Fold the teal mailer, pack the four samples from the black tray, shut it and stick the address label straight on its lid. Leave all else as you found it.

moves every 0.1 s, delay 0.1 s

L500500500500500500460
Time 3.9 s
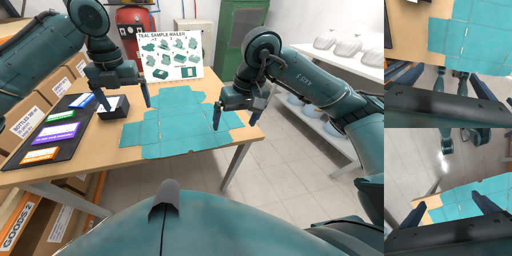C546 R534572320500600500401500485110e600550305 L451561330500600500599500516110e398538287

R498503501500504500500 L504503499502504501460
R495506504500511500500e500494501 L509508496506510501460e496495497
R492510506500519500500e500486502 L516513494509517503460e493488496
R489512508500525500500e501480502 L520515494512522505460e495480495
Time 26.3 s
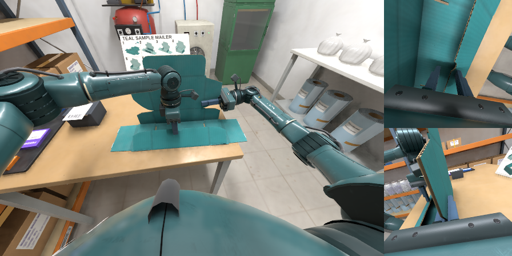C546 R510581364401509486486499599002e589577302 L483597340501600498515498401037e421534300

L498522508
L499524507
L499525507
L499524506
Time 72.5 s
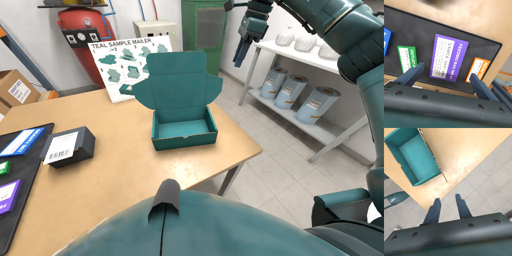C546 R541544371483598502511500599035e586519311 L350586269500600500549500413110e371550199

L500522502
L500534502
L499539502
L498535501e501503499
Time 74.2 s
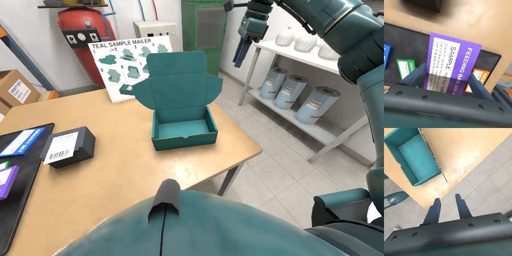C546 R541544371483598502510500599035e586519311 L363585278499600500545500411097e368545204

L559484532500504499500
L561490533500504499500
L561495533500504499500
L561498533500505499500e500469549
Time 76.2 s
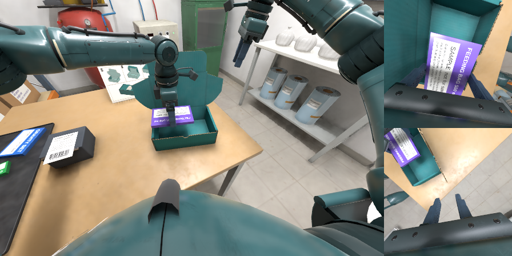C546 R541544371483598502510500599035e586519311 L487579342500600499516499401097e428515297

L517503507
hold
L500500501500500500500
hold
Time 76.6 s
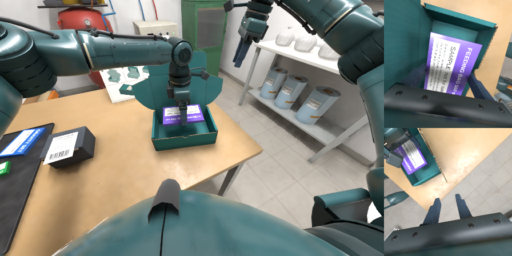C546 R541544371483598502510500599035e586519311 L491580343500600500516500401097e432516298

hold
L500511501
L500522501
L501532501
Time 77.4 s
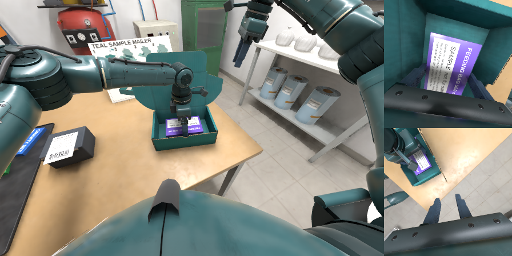C546 R541544371483598502510500599035e586519311 L491600343500600499516500401097e433526301

L501521499e503511502
L501511500
L500503500500500500514
L500502500500500500512
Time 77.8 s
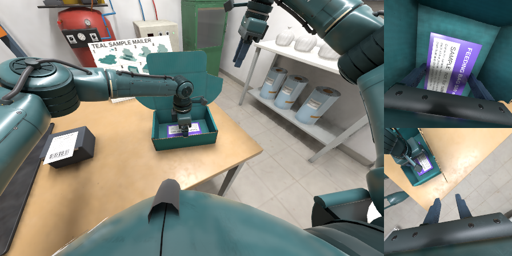C546 R541544372483598502510500599035e586519311 L492606343500600499516499401101e434529301

hold
hold
L500497500
L500480500
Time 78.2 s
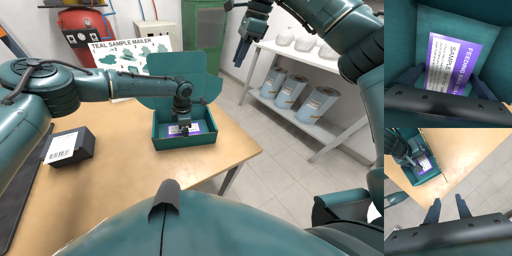C546 R541544371483598502510500599035e586519311 L492606343500600500516500401109e434529301

L500462501
L500454501e497475495
L497457498e495475494
L480463490500497500500e476476490
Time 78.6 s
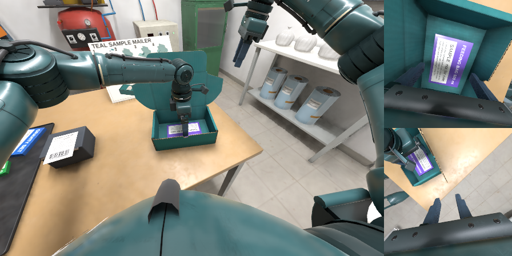C546 R541544371483598502510500599035e586519311 L492591343500600500516500401109e433523300

L461471480501494500500e456477484
L447482470502490500500e443480477
R499500500 L444491464502487500500e440483470
L440498467502484500500e442489466
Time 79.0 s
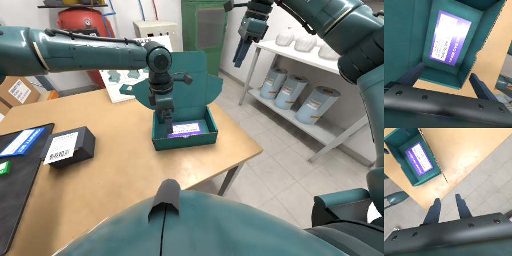C546 R541544372483598502510500599035e586519311 L472580332500600503529503404109e411512290

L437500475503482500493e444495462
L435503485503481500500e450502462
L434504493503481500500e455506461
L434505497503481500500e461510462
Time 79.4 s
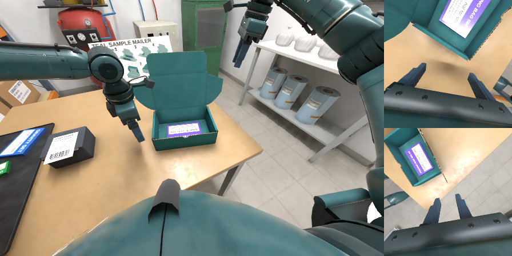C546 R541544372482598502510500599035e586519311 L446581325499600508553507416102e389511274

L435505500503482499500e466511462
L434504502504481499500e470512462
L433502503504481499500e474513462
L434501501504481499500e478515464
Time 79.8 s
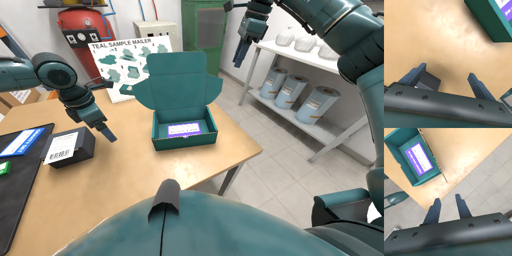C546 R541544372483598502510500599035e586519311 L419582325499599513574510433102e376517258

L435501499504482498500e482514466
L435502499504482498500
L435502501504482498500
L434504501504481498500
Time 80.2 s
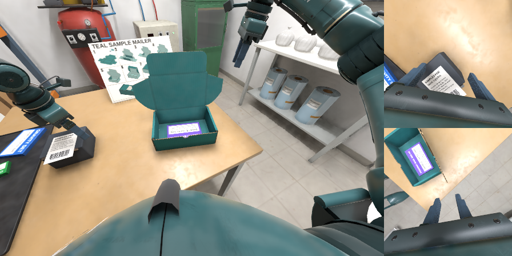C546 R541544372483598502510500599035e586519311 L395583325498598518587510452102e370521247

L433505501504481498500
L433504501504482497500e496508487
L432502503504482497500e498505494
L434501504505482497500e500501498
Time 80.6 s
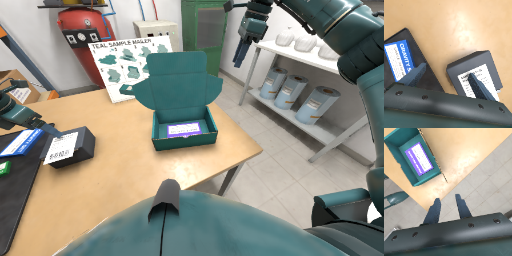C546 R541544372483598502510500599035e586519311 L363584326497597523598508481102e367527238

L436503503505482496500
L438503503505482496500
L440505502504483497500
L451503502504486497500
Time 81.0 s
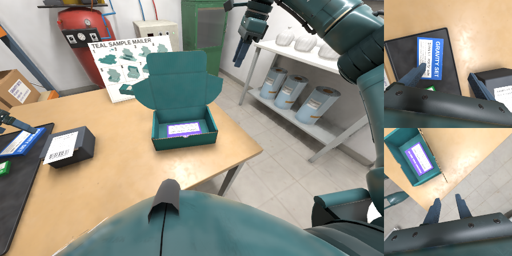C546 R541544372483598502510500599035e586519311 L337586326496596528600502507102e368528242

L465501502503490498500
L482499502
hold
hold
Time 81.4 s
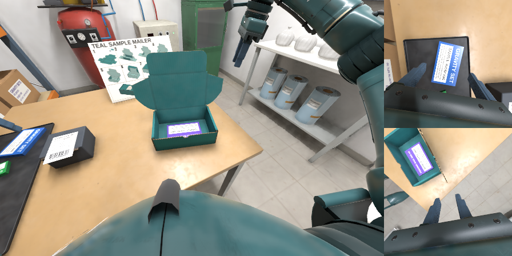C546 R541544372483598502510500599035e586519311 L327586326496595530599499516102e369529247

L501500500500499500500
L500500500
hold
hold
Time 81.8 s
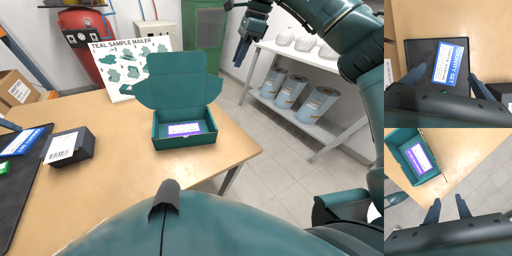C546 R541544372483598502510500599035e586519311 L327586327495595530599499517102e369529246

L500511503
L499523504
L500534505
L500538504e503511508
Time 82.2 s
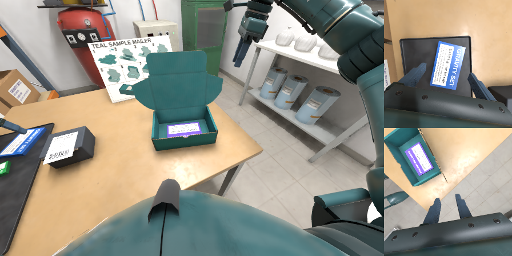C546 R541544372483598502510500599035e586519311 L327592328495595530599499517102e369531248

L500534502e503508508
L500524501500500500471e502508505
L500512500e501506502
L500503501
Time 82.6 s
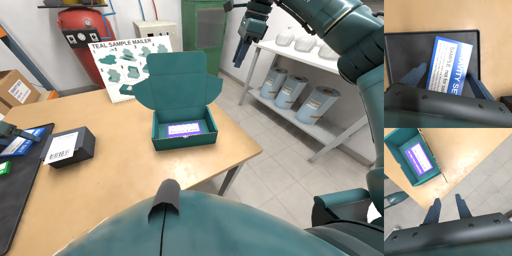C546 R541544372483598502510500599035e586519311 L327605329495595530599499517091e370536252

hold
hold
hold
hold
hold
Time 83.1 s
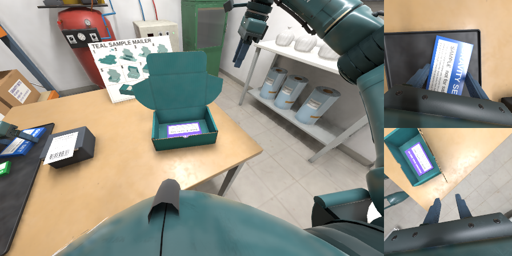C546 R541544372483598502510500599035e586519311 L327605329495595530599499517082e371536252

L500497500
L503484499500501500500
L508469499500502500500
L522457499499506501500
L538454500498511501500
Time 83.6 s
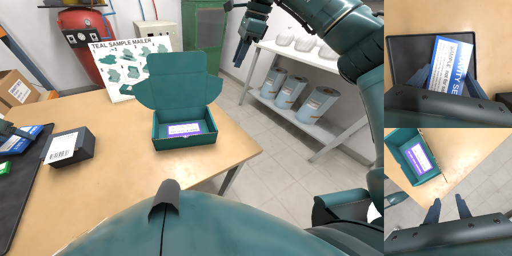C546 R541544372483598502510500599035e586519311 L330596329496595530599500515082e369531247

L551461500497514501500e497483481
L558474499497516500500e498488485
L563486498497518500500e498495489
L566493496497519500500e499496492
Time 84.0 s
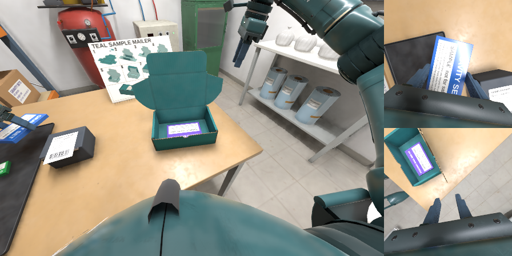C546 R541544372483598502510500599035e585519311 L351582328500596527600502494082e368526240

L567498495497519500500
L568500496497519499500
L570499497497520499500
L571498498498520499500
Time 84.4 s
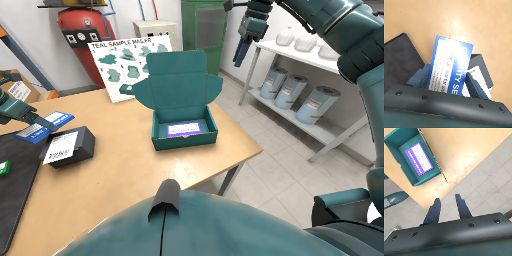C546 R541544372483598502510500599035e585519311 L379580327506597523594502467082e368525240

L569498499498519499500e506490518
L568499498499519499500e508487521
L567498497499519499500e510487523
L566497497499519498500e512489526
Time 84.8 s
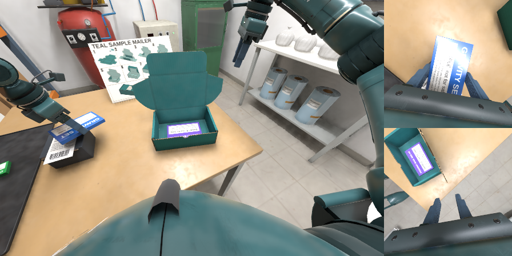C546 R541544372483598502510500599035e586519311 L404580326512598519584501445082e370522246

L566498498500519498500e515488529
L566500499500519498500
L567500499500519498500
L566499500500519497500
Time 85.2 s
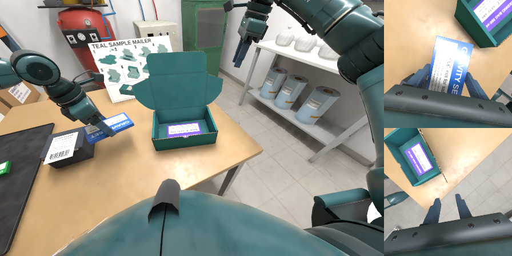C546 R541544372483598502510500599035e586519311 L431579325518597514566499425082e377517259

L565499503501519497500e529493537
L564500507502519497500e534494538
L563500517502519497500e539499540
L561500527502519497500e544504541
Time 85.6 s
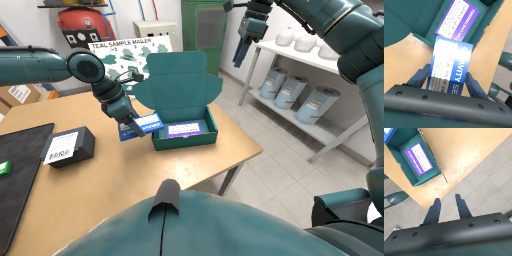C546 R541544372483598502510500599035e586519311 L462579327525596509539498408082e393514279

L556500534502517497500e547509539
L551502534502514497500e547511533
L542503525502508498500
L531503515
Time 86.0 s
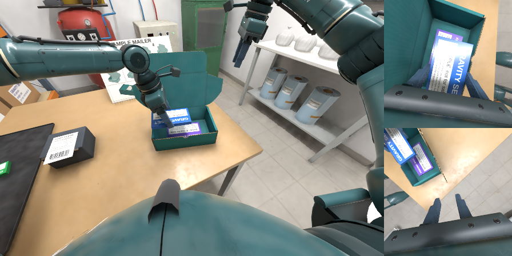C546 R541544372483598502510500599035e586519311 L485579340530595504517498401082e412518293

L516501506
L505500502
hold
hold
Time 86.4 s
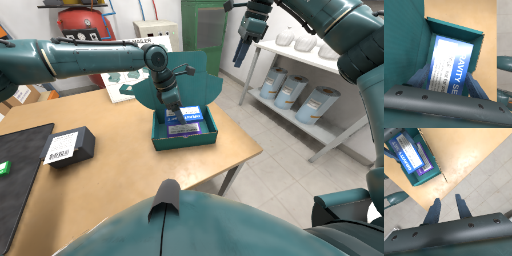C546 R541544372483598502510500599035e586519311 L491580342530595505516500401082e416518295

L499508501
L499517502
L498526502
L498531501e500513503
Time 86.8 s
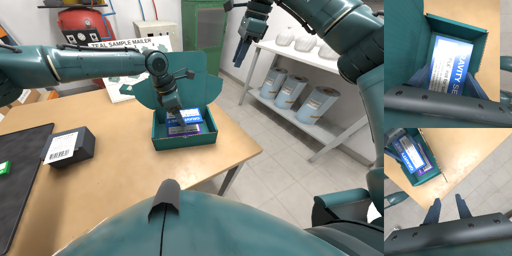C546 R541544372483598502510500599035e586519311 L491586343530595505516500401082e416522295

L498534501e501514503
L499533501e502514503
L499526500
L500517500
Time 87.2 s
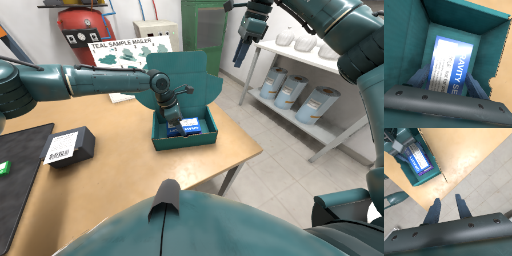C546 R541544372483598502510500599035e586519311 L490599343530595505516500401082e416528297

L500509499
L500503500500500500514
L500500500500500500512
hold
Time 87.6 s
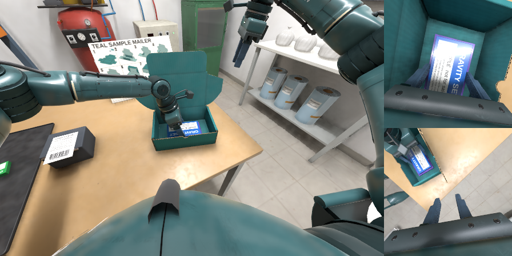C546 R541544372483598502510500599035e586519311 L490602343530595505516500401093e417529297

hold
L500498500
L499485500
L499469500
L501461499
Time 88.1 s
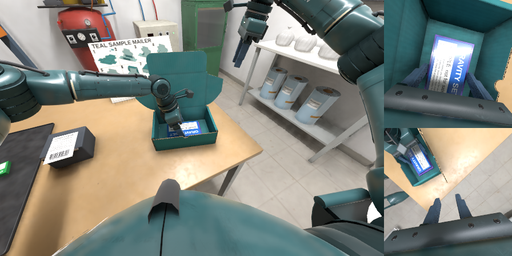C546 R541544372483598502510500599035e586519311 L490598343530595505516500401094e416526296

L501462498499500502500e500478495
L490469495498500512500e512472498
L477478489496500522500e518469498
L462485477496498522500e500471491
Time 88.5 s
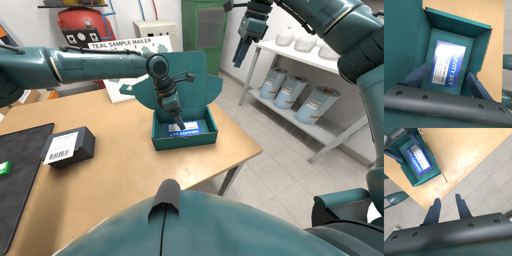C546 R541544372483598502510500599035e586519311 L489584342524597504517500401094e417519295

L448489467497496516500e475475481
L440494461498495508500e455483472
L439499462499495503477e447492466
L438502468499494501500e446499462
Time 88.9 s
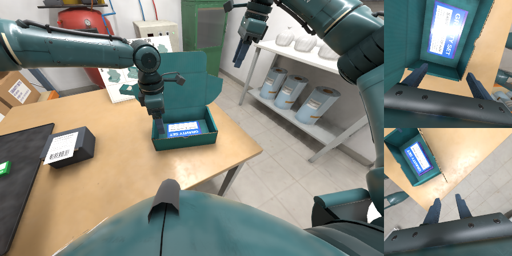C546 R541544372483598502510500599035e586519311 L466579328500600500522500402094e403508284

L437502475499494500500e449504460
L434504481499494500500e453509458
L433506484500494500500e458513456
L432505485500494501500e462516454
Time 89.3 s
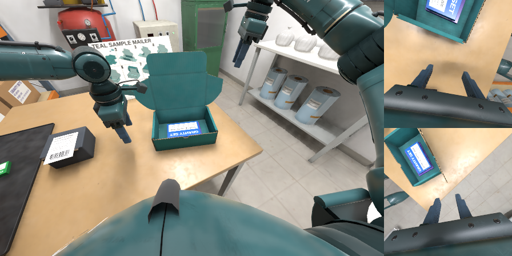C546 R541544372482598502510500599035e586519311 L443580319501600500529500404071e388510271

L430502485500494501500e466517452
L432500484499494500500e472517452
L432500483499494500500
L436502484500494501500
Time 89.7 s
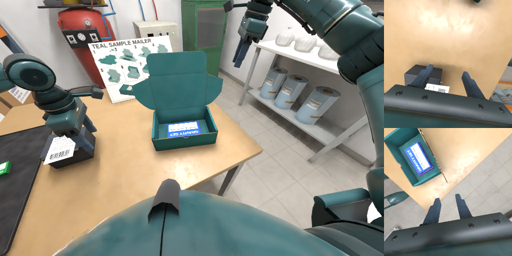C546 R541544372483598502510500599035e586519311 L411581312501600500539499408071e371519246

L437504485500494501500
L433506486500494501500
L431507488500494501500
L430507488499493501500
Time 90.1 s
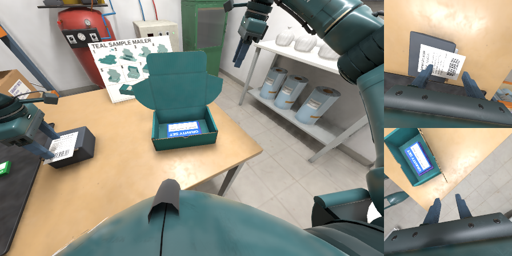C546 R541544372483598502510500599035e586519311 L384583305500600500546500411071e366528231

L432506487499493500500
L432505486500494500500
L432505486500494501500
L431505487500494501500
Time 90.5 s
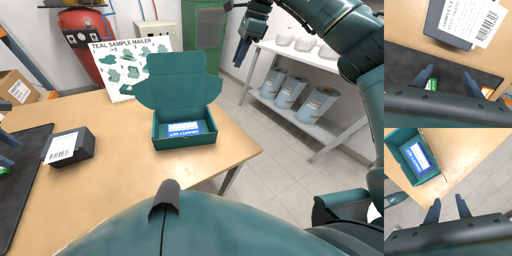C546 R541544372483598502510500599035e586519311 L360585301501600500553499415071e366532226

L434504488500494501500
L448502491500495501500
L463501494
L481500498501499502500
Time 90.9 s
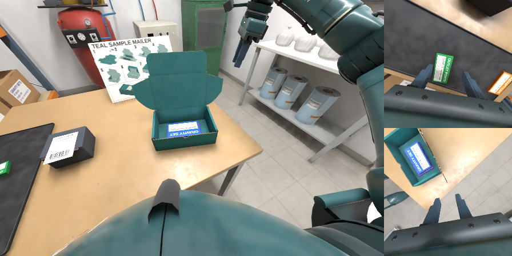C546 R541544372483598502510500599035e586519311 L332587295501600499561499421071e366532229

L493500500
hold
L500500501
hold
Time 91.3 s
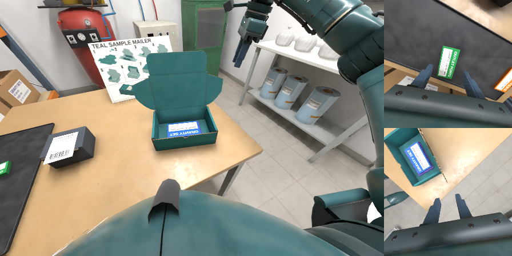C546 R541544372483598502510500599035e586519311 L329587294500600500561500421071e366532229

hold
L501510501
L502522502
L502534501
L501538501
